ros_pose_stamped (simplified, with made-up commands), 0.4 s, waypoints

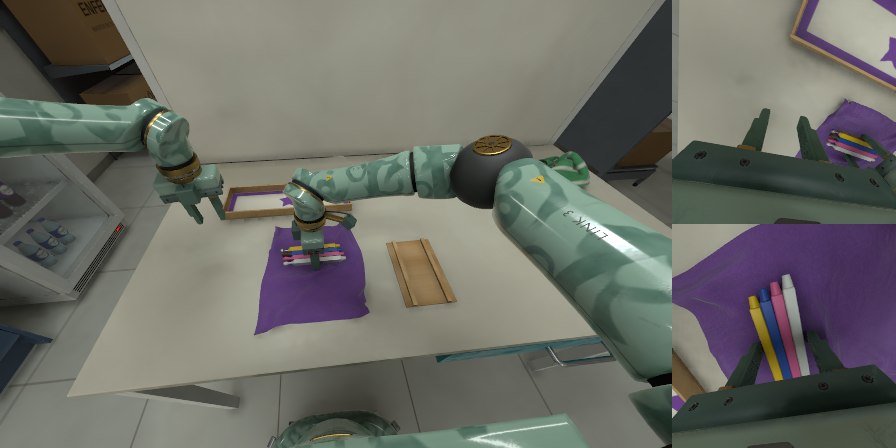R 507 14 815, 0 0 -100, -100 -1 0, 63. L 562 251 920, 0 0 -100, 17 -98 0, 39. Base. Head -6 49. Camera 170 -7 1308, 66 -6 -75, -10 -100 0
right_pose: {position: {x: 0.5070, y: 0.0140, z: 0.8146}, orientation: {x: 0.710, y: -0.705, z: 0.000, w: 0.001}}
right_gripper: {position: 0.0632}
left_pose: {position: {x: 0.5623, y: 0.2510, z: 0.9200}, orientation: {x: -0.996, y: -0.087, z: 0.000, w: 0.002}}
left_gripper: {position: 0.0391}
base: {forward: 0.0000, left: 0.0000, turn_left: 0.000}
head: {pan: -0.097, tilt: 0.850}

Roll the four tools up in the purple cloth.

right_pose: {position: {x: 0.5102, y: 0.0090, z: 0.8515}, orientation: {x: 0.724, y: -0.690, z: 0.000, w: 0.001}}
right_gripper: {position: 0.0640}
left_pose: {position: {x: 0.5625, y: 0.2501, z: 0.9196}, orientation: {x: -0.996, y: -0.087, z: 0.000, w: 0.002}}
base: {forward: 0.0000, left: 0.0001, turn_left: 0.000}
